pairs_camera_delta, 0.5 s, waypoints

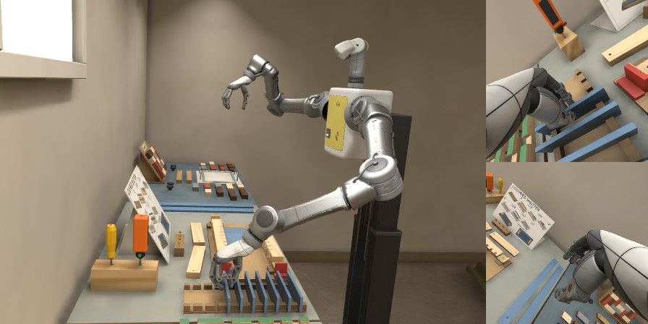R -33 -265 1986, -6 98 18, -94 0 -34, 62, tips 12 12 134, 25 90 136, 6 89 136, -11 90 131. L -50 359 1228, -7 98 18, 99 4 14, 9, tips 16 -38 135, 26 -63 136, 6 -64 135, -11 -44 71. Base. Camera 1475, 6 -98 -18

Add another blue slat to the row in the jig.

R: position x=+0 y=+0 z=+0 grip=+1 thumb thumb_x=+0 thumb_y=+0 thumb_z=+0 index index_x=+0 index_y=+0 index_z=+0 ring ring_x=+0 ring_y=+0 ring_z=+0 | L: position x=+1 y=-8 z=-2 grip=-9 thumb thumb_x=+1 thumb_y=-12 thumb_z=-3 index index_x=+0 index_y=+8 index_z=-1 middle middle_x=+0 middle_y=+5 middle_z=-1 ring ring_x=+0 ring_y=+0 ring_z=-1 | base forward=+0 left=+0 turn_left=+0.0
